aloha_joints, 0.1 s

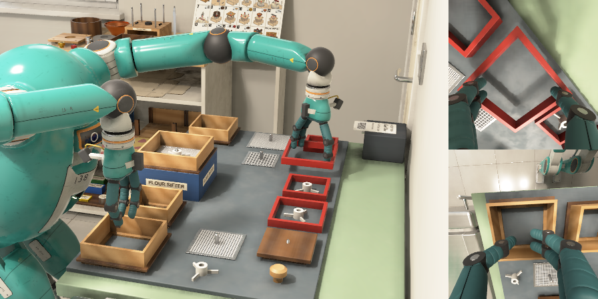R joints 129 107 -90 132 109 -88 -38, 369 -319 92, 0 0 -100, 0 100 0, 22, tips 0 -20 145, 12 19 147, -12 19 146. L joints 122 45 -89 46 -75 89 -19, 678 197 57, 0 0 -100, 70 -71 0, 107, tips 0 55 149, 12 -68 147, -12 -69 147. Torso joints 381. Base. Camera 832 -1354 688, -23 90 -38, 97 25 1
[2.124, 0.784, -1.561, 0.803, -1.301, 1.558, -0.328, 0.84, 0.000, 0.055, 0.149, 0.012, -0.068, 0.147, -0.012, -0.069, 0.147, 2.247, 1.859, -1.565, 2.304, 1.897, -1.532, -0.665, 0.17, 0.000, -0.020, 0.145, 0.012, 0.019, 0.147, -0.012, 0.019, 0.146, 0.381, 0.000, 0.000, 0.000]

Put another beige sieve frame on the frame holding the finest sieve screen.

[2.181, 0.864, -1.546, 1.021, -1.287, 1.584, -0.178, 1.00, 0.000, 0.074, 0.144, 0.012, -0.070, 0.147, -0.012, -0.070, 0.145, 2.246, 1.859, -1.565, 2.304, 1.897, -1.531, -0.666, 0.17, 0.000, -0.020, 0.145, 0.012, 0.020, 0.147, -0.012, 0.019, 0.146, 0.381, 0.000, 0.000, 0.000]
